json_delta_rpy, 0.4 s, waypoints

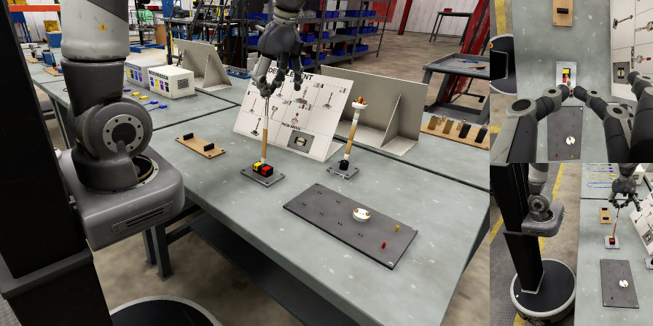R 510 35 290, 4 26 -96, 99 8 7, 4, tips 0 -15 176, 30 95 176, 0 12 178, -30 97 176. Camera -52 -535 504, 56 66 -50, 77 -64 2

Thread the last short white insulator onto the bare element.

{"arm": {"position": {"x": -0.5, "y": 1.7, "z": -1.6}, "rotation": {"roll": 0.1, "pitch": -0.1, "yaw": 0.7}, "grip": 0.00, "thumb": {"thumb_x": 0.0, "thumb_y": 5.6, "thumb_z": -2.4}, "index": {"index_x": 0.0, "index_y": 0.8, "index_z": 0.0}, "middle": {"middle_x": 0.0, "middle_y": -9.5, "middle_z": -3.7}, "ring": {"ring_x": 0.0, "ring_y": 0.4, "ring_z": -0.2}}}
